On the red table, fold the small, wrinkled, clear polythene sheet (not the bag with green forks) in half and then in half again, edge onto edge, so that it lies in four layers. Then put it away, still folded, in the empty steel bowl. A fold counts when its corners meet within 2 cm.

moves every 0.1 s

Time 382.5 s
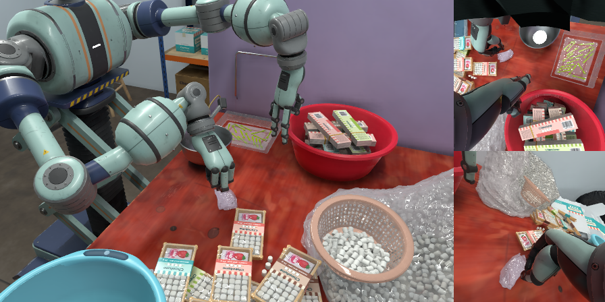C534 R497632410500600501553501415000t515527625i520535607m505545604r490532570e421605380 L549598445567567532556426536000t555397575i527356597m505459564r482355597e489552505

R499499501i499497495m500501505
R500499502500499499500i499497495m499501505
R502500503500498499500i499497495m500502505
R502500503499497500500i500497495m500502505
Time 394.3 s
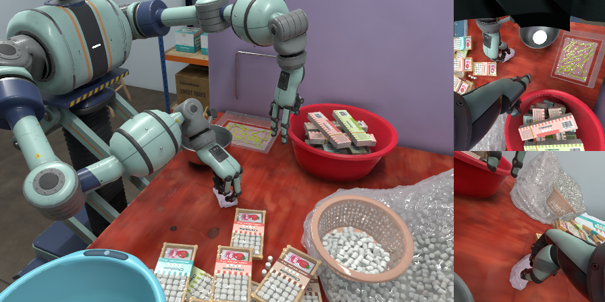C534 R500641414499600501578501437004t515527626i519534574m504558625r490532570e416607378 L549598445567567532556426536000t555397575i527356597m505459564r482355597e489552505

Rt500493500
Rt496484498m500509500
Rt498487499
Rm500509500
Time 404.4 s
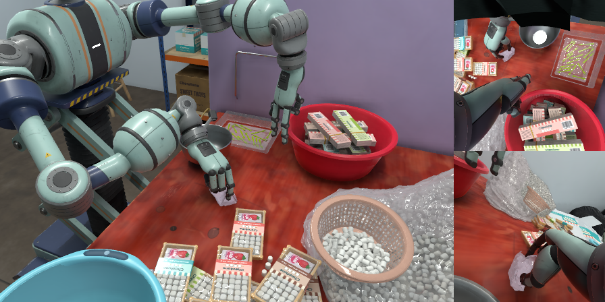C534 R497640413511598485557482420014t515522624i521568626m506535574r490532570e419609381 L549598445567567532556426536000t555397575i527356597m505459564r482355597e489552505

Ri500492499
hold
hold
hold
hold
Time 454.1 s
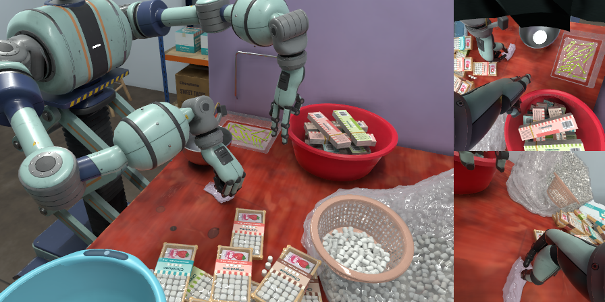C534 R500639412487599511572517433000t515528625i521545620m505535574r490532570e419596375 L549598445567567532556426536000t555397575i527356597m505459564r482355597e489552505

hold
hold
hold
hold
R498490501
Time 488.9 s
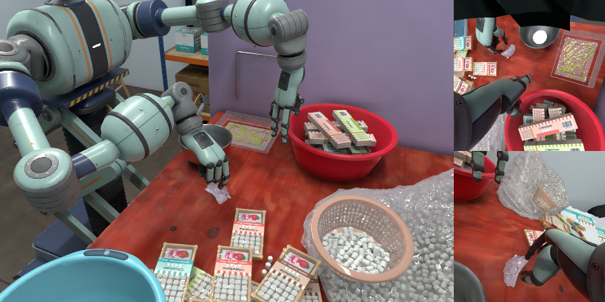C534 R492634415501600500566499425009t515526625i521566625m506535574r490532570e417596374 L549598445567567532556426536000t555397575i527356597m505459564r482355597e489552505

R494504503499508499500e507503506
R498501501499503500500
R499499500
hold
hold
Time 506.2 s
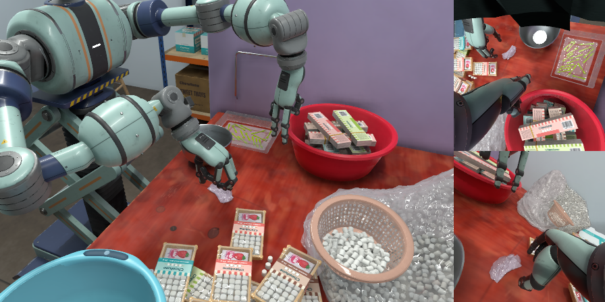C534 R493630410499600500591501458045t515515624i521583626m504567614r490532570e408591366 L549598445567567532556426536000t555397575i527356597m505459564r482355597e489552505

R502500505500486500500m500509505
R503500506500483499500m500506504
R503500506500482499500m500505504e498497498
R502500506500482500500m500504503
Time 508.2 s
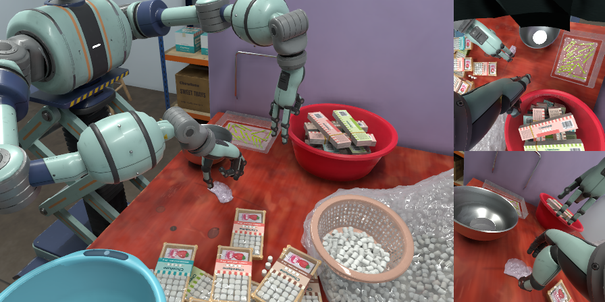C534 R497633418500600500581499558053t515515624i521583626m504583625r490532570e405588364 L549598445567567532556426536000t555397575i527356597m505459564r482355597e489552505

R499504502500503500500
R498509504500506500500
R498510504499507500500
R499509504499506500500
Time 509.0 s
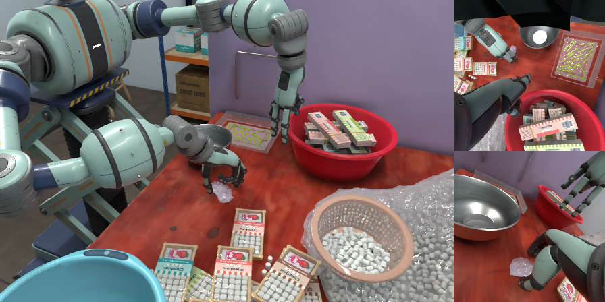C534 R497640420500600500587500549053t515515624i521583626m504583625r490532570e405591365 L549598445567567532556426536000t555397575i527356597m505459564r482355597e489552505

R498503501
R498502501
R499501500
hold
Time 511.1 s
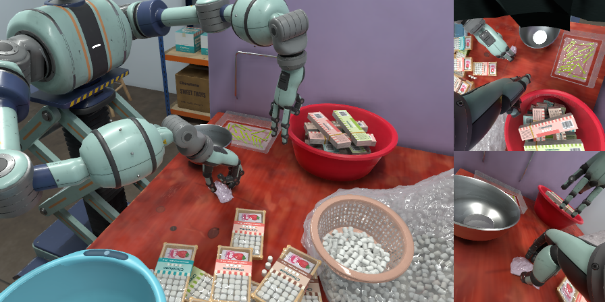C534 R497639420500600500587500549029t515525625i521569626m504569625r490532570e405591365 L549598445567567532556426536000t555397575i527356597m505459564r482355597e489552505

hold
R498501500
hold
hold
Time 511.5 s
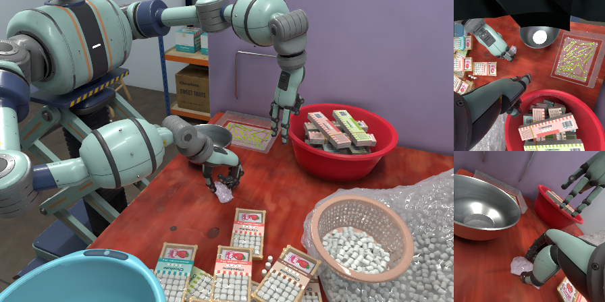C534 R497640420500600500587500549029t515525625i521569626m504569625r490532570e404591365 L549598445567567532556426536000t555397575i527356597m505459564r482355597e489552505

R499492501
R499485501
R499488501
R499495501
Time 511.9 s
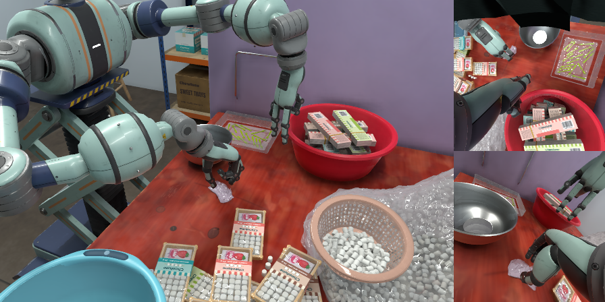C534 R497636420500600500587500549029t515525625i521569626m504569625r490532570e405590364 L549598445567567532556426536000t555397575i527356597m505459564r482355597e489552505

hold
hold
Ri500502500m500494500
Rm500485494
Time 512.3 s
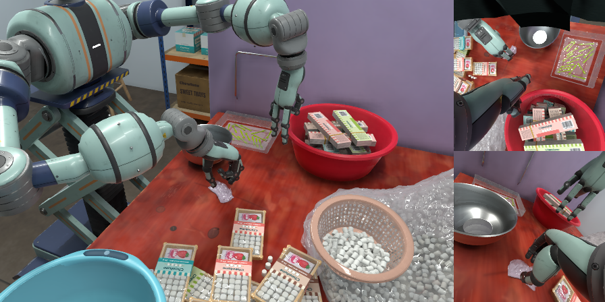C534 R497636420500600500587500549028t515525625i521569626m504567626r490532570e405590364 L549598445567567532556426536000t555397575i527356597m505459564r482355597e489552505

Rm500485493
Rm501486492
Rm501487491
Rm501488491
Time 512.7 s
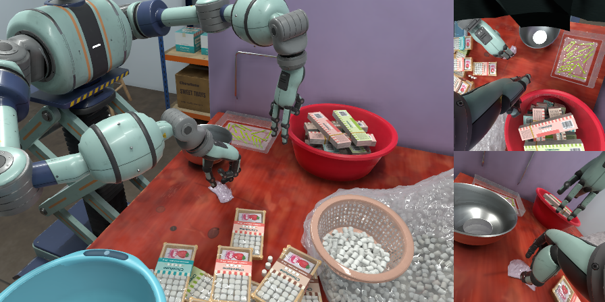C534 R497636420500600500587500549019t515525625i521571626m505547615r490532570e405590364 L549598445567567532556426536000t555397575i527356597m505459564r482355597e489552505

Rm501489490
Rm500490489
Rm500490489
Rm500493490
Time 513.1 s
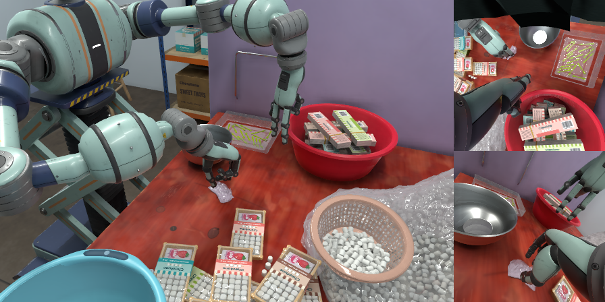C534 R497636420500600500587500549011t515525625i521571626m505531600r490532570e405590364 L549598445567567532556426536000t555397575i527356597m505459564r482355597e489552505

Rm500496492
Rm500498494
Rm500500494
R499500502499501500500m500500495
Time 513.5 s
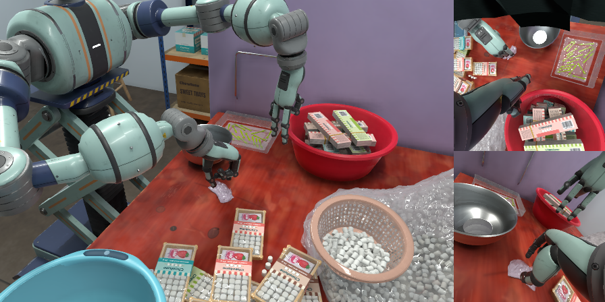C534 R497636420500600500587500549010t515524625i521571626m505529591r490532570e405590364 L549598445567567532556426536000t555397575i527356597m505459564r482355597e489552505

R500501503499501501500m500501495
R501501503m500501495
R501501502499500501500m500501495
R500501501499500501500m500501495
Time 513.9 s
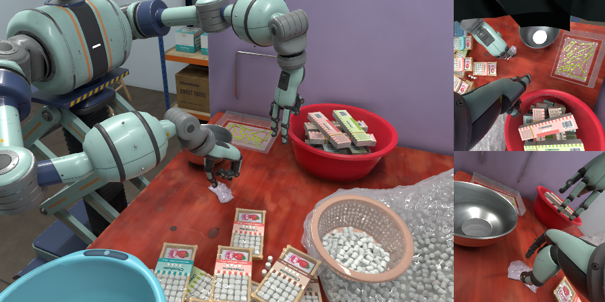C534 R498637421498600499587502549011t515525625i521571626m505531584r490532570e407590365 L549598445567567532556426536000t555397575i527356597m505459564r482355597e489552505

R499500501m500501495
Rm500502495
Rm500502496
Rm500502496
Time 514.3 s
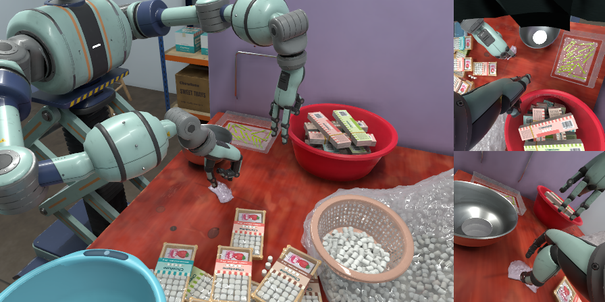C534 R498637421498600499587502549012t515525625i521571626m505533578r490532570e407590365 L549598445567567532556426536000t555397575i527356597m505459564r482355597e489552505

Rm500502496
Rm500502497
hold
Rt500508500
Rt500513500
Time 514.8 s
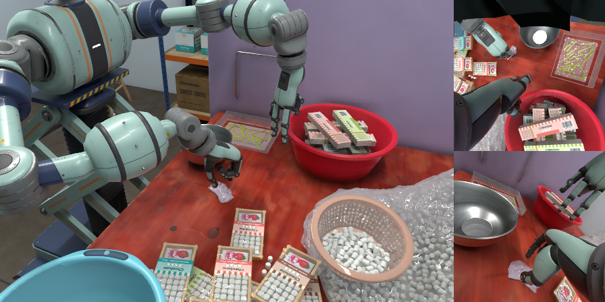C534 R498637421498600499587502549011t515526625i521571626m505535574r490532570e407590365 L549598445567567532556426536000t555397575i527356597m505459564r482355597e489552505

hold
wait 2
Rt500501500
hold
hold
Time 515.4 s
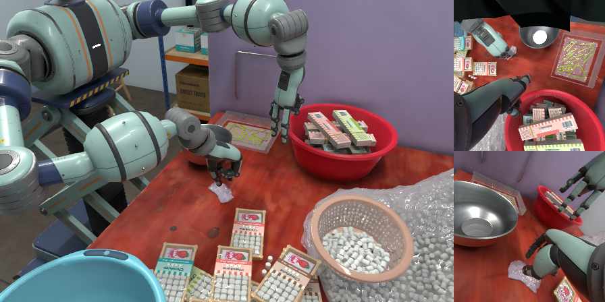C534 R498637421498600499587502549000t515538625i521571626m505535574r490532570e407590365 L549598445567567532556426536000t555397575i527356597m505459564r482355597e489552505

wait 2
R499502501
R499505501
R498507501
R499506500
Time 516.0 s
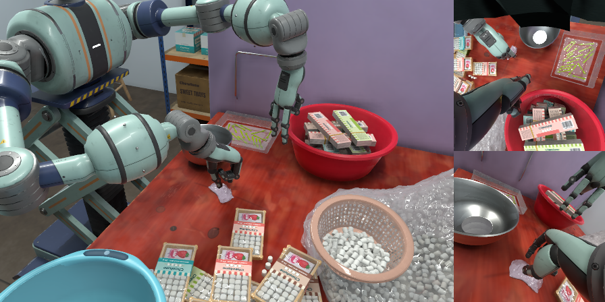C534 R498638421498600499587502549000t515538625i521571626m505535574r490532570e407591366 L549598445567567532556426536000t555397575i527356597m505459564r482355597e489552505

R499505500
R499504501
R499503501
R499502501
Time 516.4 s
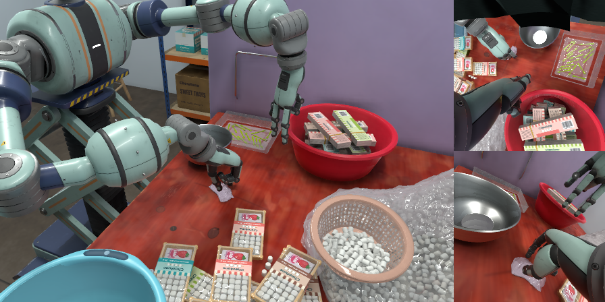C534 R498641421498600499587502549000t515538625i521571626m505535574r490532570e407592366 L549598445567567532556426536000t555397575i527356597m505459564r482355597e489552505

R498502501
R498502501i500501500
hold
Ri501502499
Ri501503499
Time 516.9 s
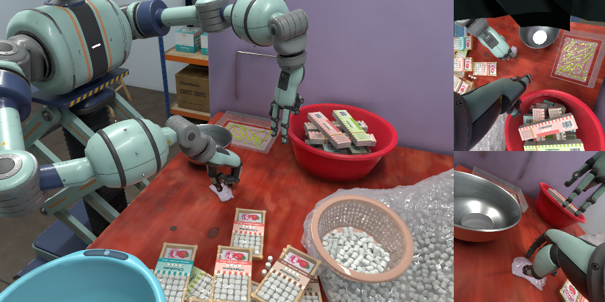C534 R498641421499600499587502549000t515538625i521571625m505535574r490532570e407592366 L549598445567567532556426536000t555397575i527356597m505459564r482355597e489552505

hold
Ri500500501
hold
R499501500499500502500t501500499i499498500
R499502500498500504500t501500500i499497500
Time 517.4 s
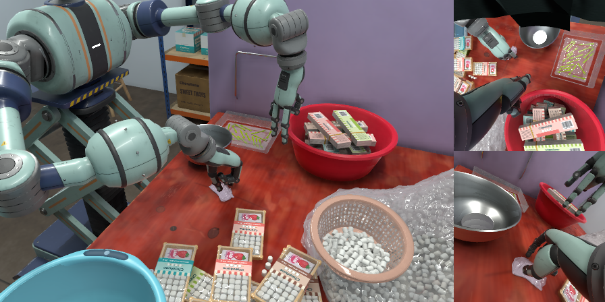C534 R498641421498600498587503549001t515538624i521573625m505535574r490532570e407592366 L549598445567567532556426536000t555397575i527356597m505459564r482355597e489552505

Ri499496500
Ri500495500
hold
hold
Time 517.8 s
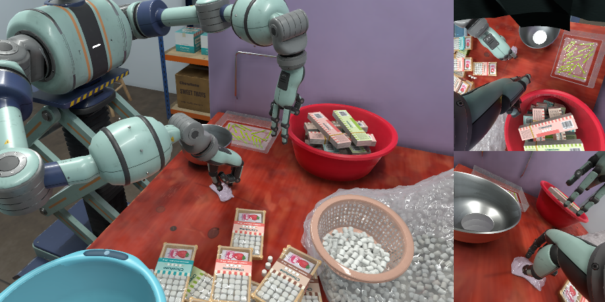C534 R498641421496600497587505549000t515538625i521569625m505535574r490532570e408592366 L549598445567567532556426536000t555397575i527356597m505459564r482355597e489552505

Ri500491500
Ri501493501
hold
hold
hold
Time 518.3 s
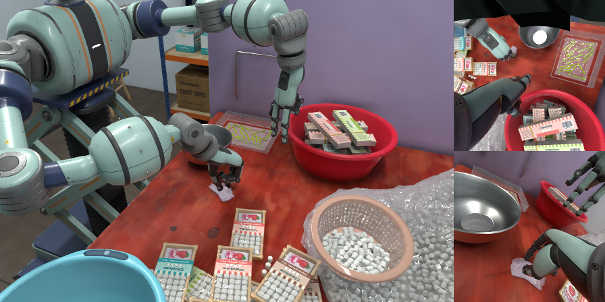C534 R498641421496600497587505549000t515538625i522564627m505535574r490532570e408592366 L549598445567567532556426536000t555397575i527356597m505459564r482355597e489552505

hold
hold
R497503500
hold
hold
R497503500500500499500
R497503500501500498500
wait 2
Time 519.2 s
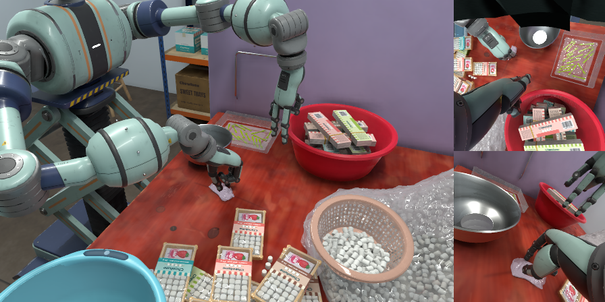C534 R498641421498600499587502548000t516538625i522563627m505535574r490532570e407592366 L549598445567567532556426536000t555397575i527356597m505459564r482355597e489552505

hold
Ri499492499
hold
hold
Ri500496500
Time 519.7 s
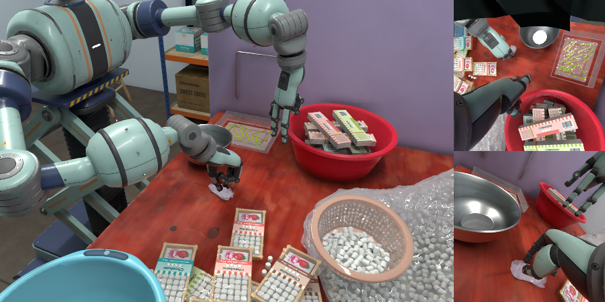C534 R498641421498600499587502549000t516538625i521557626m505535574r490532570e407592366 L549598445567567532556426536000t555397575i527356597m505459564r482355597e489552505

Ri500496500
Ri500496499
hold
Rt499500500i499497499
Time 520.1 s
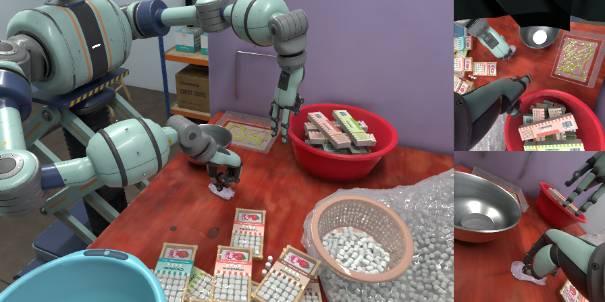C534 R498641421498600499587503549000t516538625i521553626m505535574r490532570e407592366 L549598445567567532556426536000t555397575i527356597m505459564r482355597e489552505

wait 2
Ri500499500
Rt500503499i500496498
Ri502502500
Ri503507501
Ri503507501
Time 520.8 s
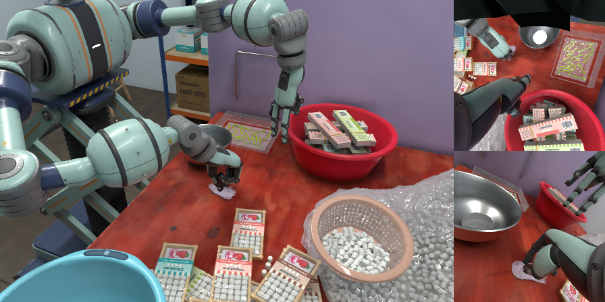C534 R498641421498600498587503549000t515540624i522554625m505535574r490532570e407592366 L549598445567567532556426536000t555397575i527356597m505459564r482355597e489552505

Ri501507501
Ri499503499
Ri497498498
Ri497490495
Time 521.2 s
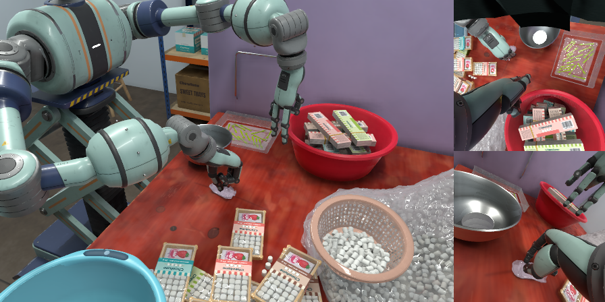C534 R498641421498600498587503549000t515541623i520555623m505535574r490532570e407592366 L549598445567567532556426536000t555397575i527356597m505459564r482355597e489552505

Ri499489496
Ri501493498
Rt502502500
Rt502504500i500496499
Rt503507499
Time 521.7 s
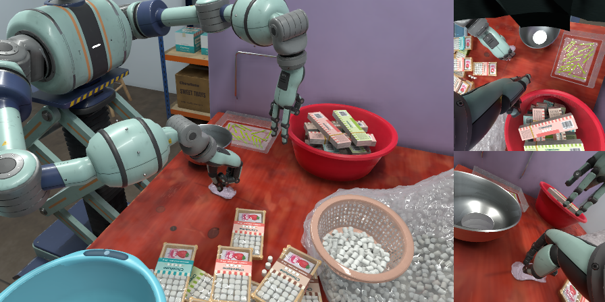C534 R498641421498600498587503549000t515539625i521551623m505535574r490532570e407592366 L549598445567567532556426536000t555397575i527356597m505459564r482355597e489552505

Rt503508498
R498500500t504510497
R498499500t504511496
R499497500t502506498
R499496501t501502499
R499495501t501501500
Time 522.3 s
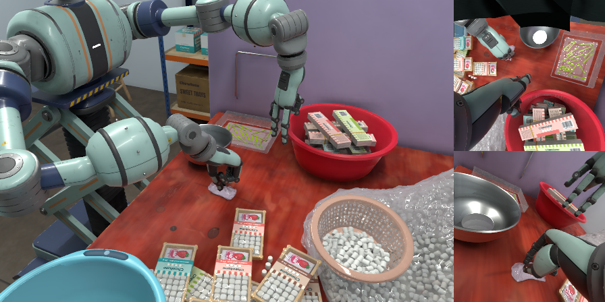C534 R498641421497600498587503549000t515540624i521552623m505535574r490532570e407592366 L549598445567567532556426536000t555397575i527356597m505459564r482355597e489552505

R499495501
R499494500t501502499
R499494500
R498494501
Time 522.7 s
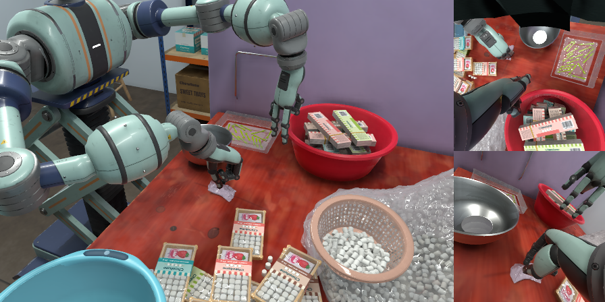C534 R498638421497600498587503549000t515538625i521550623m505535574r490532570e407591366 L549598445567567532556426536000t555397575i527356597m505459564r482355597e489552505

R498493501
R499493501
R499493501
hold
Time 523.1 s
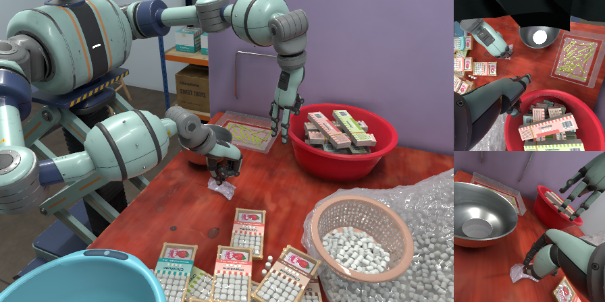C534 R498636421498600498587503549000t515538624i521550623m505535574r490532570e407590365 L549598445567567532556426536000t555397575i527356597m505459564r482355597e489552505

R499498500
hold
hold
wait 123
R498491502
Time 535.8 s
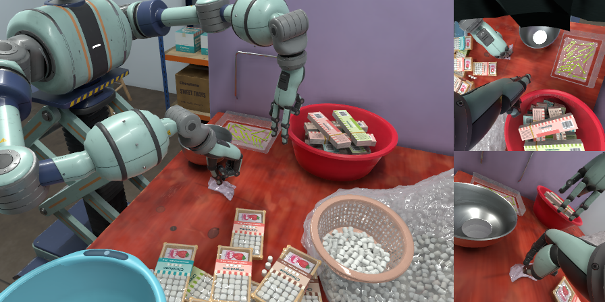C534 R498636421497600498587503549000t515538624i521550623m505535574r490532570e407590365 L549598445567567532556426536000t555397575i527356597m505459564r482355597e489552505

R498482504
R497478505
R497478506
R496477509501500499500e508491502
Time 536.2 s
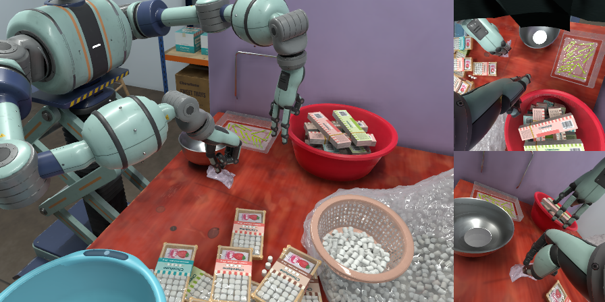C534 R497627423498600498587503549000t515538624i521550623m505535574r490532570e408587365 L549598445567567532556426536000t555397575i527356597m505459564r482355597e489552505

R495476512501499498500
R494474514501500498500
R493474517502500498500
R492476520502500497500
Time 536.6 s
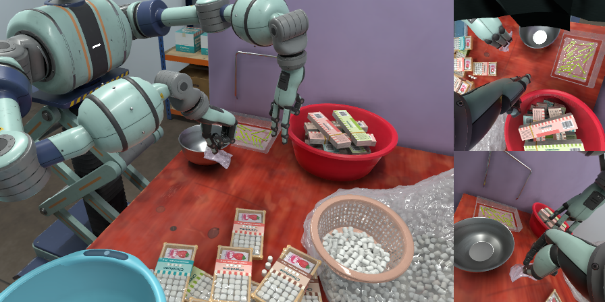C534 R495616429501600501587499549000t515538624i521550623m505535574r490532570e410582365 L549598445567567532556426536000t555397575i527356597m505459564r482355597e489552505

R491479522502500497500
R490485526
R489492531
R488496535
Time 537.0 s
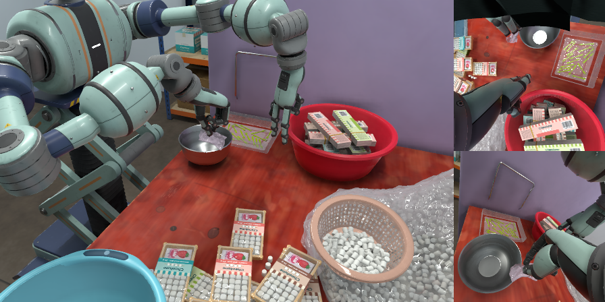C534 R491611441503600502587496549000t515538624i521550623m505535574r490532570e414581367 L549598445567567532556426536000t555397575i527356597m505459564r482355597e489552505

R488498535
R489501532
R490505528
R492512521
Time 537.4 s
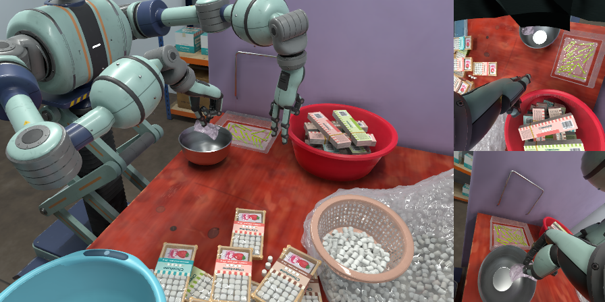C534 R487612454503600502587496549000t515538624i521550623m505535574r490532570e421582372 L549598445567567532556426536000t555397575i527356597m505459564r482355597e489552505

R495517514e505510505
R497520508
R498519505
R498518503
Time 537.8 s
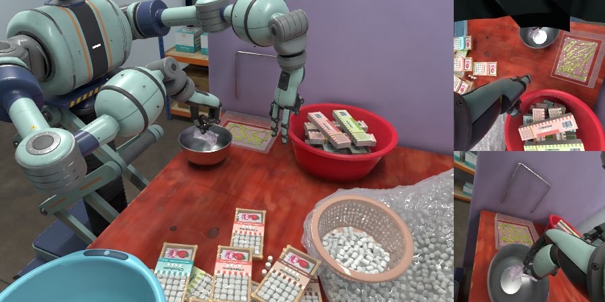C534 R486621457503600502587496549000t515538624i521550623m505535574r490532570e422586373 L549598445567567532556426536000t555397575i527356597m505459564r482355597e489552505

R498516502
R499516500
R499515500
R499509500
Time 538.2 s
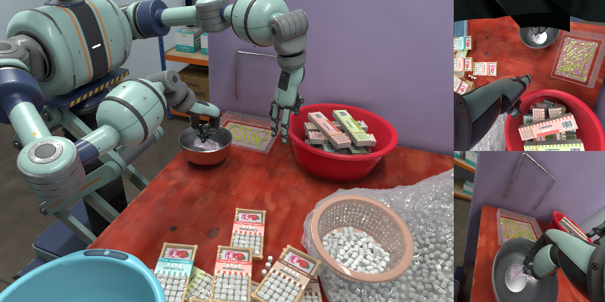C534 R486628457503600502587496549000t515538624i521550623m505535574r490532570e421590374 L549598445567567532556426536000t555397575i527356597m505459564r482355597e489552505

hold
hold
hold
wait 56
R499501501
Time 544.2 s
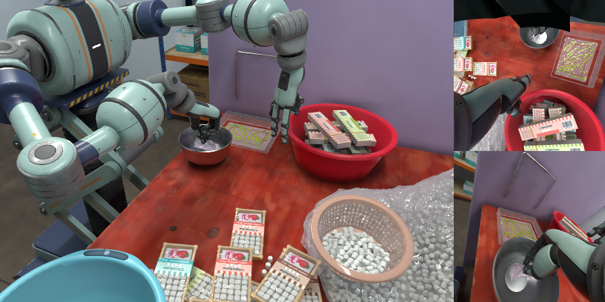C534 R486628457503600502587496549000t515538624i521550623m505535574r490532570e420591374 L549598445567567532556426536000t555397575i527356597m505459564r482355597e489552505

R499504501
R498505501
R498505500
R498505500
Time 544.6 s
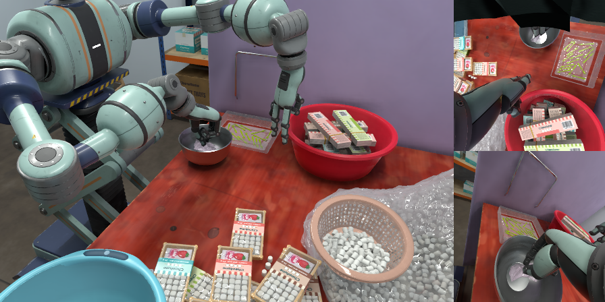C534 R486630457503600502587496549000t515538624i521550623m505535574r490532570e420592374 L549598445567567532556426536000t555397575i527356597m505459564r482355597e489552505

R498506500
R498506501
R499505501
R499505501
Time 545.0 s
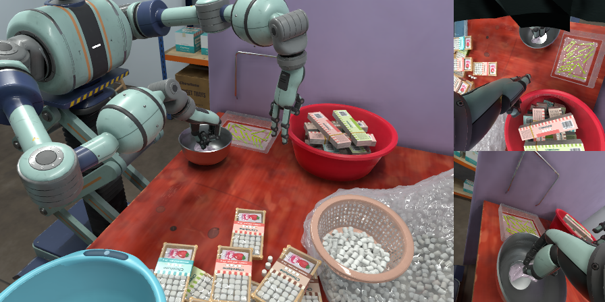C534 R485632457503600502587496549000t515538624i521550623m505535574r490532570e419593374 L549598445567567532556426536000t555397575i527356597m505459564r482355597e489552505

R499505501
R499505501499500500500
R500505501499500501500
R500505501499500502500
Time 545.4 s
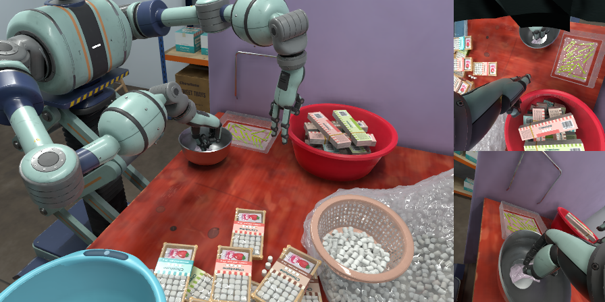C534 R486635457502600501587498549000t515538624i521550623m505535574r490532570e420595374 L549598445567567532556426536000t555397575i527356597m505459564r482355597e489552505

R501504502499500502500
R501504502498500502500
R501504502498500503500
R501504502498500503500
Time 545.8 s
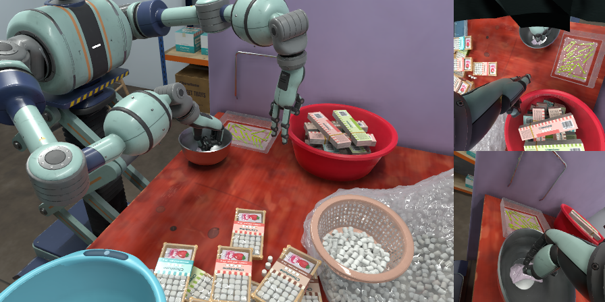C534 R486637458498600499587502549000t515538624i521550623m505535574r490532570e422595376 L549598445567567532556426536000t555397575i527356597m505459564r482355597e489552505

R501504502498500503500
R501502502
R500500501
hold
hold
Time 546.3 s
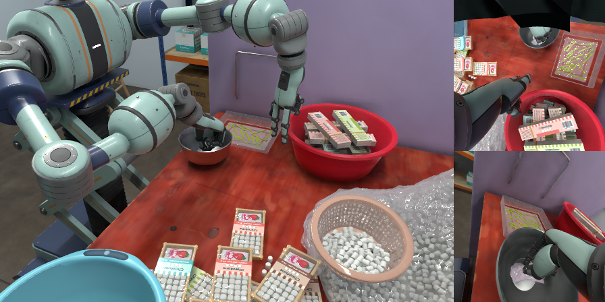C534 R487638458496600497587505549000t515538624i521550623m505535574r490532570e423595377 L549598445567567532556426536000t555397575i527356597m505459564r482355597e489552505

hold
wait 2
R499501501
R499502501
hold
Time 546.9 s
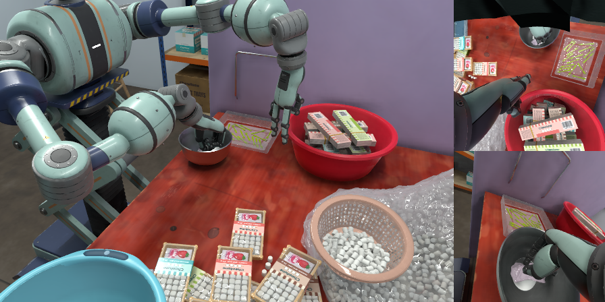C534 R487639458496600497587505549000t515538624i521550623m505535574r490532570e423595377 L549598445567567532556426536000t555397575i527356597m505459564r482355597e489552505

hold
hold
Rt500488500i500508503
hold
hold
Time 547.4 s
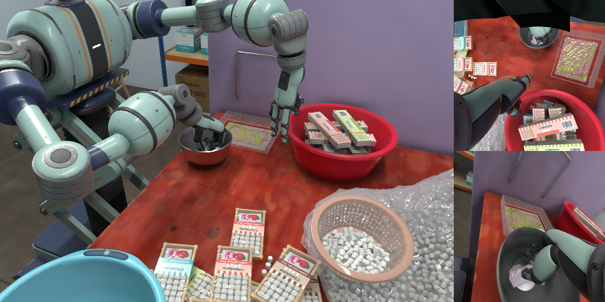C534 R487639458496600497587505549003t515528624i521557625m505535574r490532570e423595377 L549598445567567532556426536000t555397575i527356597m505459564r482355597e489552505

hold
hold
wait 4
R498498500
R498496500
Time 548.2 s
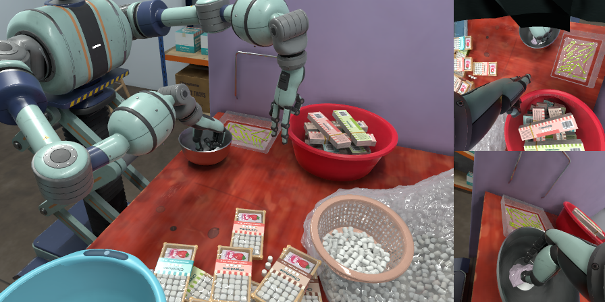C534 R487639458496600497587505549005t515526624i521558626m505535574r490532570e423595377 L549598445567567532556426536000t555397575i527356597m505459564r482355597e489552505

R499494501
R499492501
R499488501
R498483500
